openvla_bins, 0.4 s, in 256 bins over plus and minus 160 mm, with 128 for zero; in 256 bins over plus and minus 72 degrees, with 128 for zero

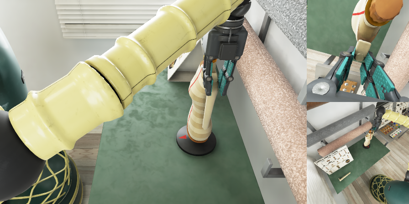R 151 -44 626, 0 77 63, 100 0 1, 23. Base. Camera 698, 1 -75 -66

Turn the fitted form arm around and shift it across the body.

128 130 130 128 128 128 28 128 128 128
